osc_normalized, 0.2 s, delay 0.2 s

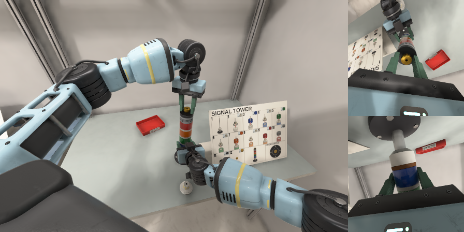R 572 182 107, 76 56 -34, -59 80 -1, 55. L 569 180 311, 0 0 -100, 2 100 0, 35. Base. Head 25 37. Camera 135 37 620, 72 34 -61, 42 -91 0

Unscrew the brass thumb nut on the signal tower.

[0.000, 0.000, 0.000, 0.000, 0.000, 0.000, 0.19, 0.003, 0.000, -0.001, 0.006, -0.002, 0.676, 1.00, 0.000, 0.000, 0.000, 0.000, 0.000]
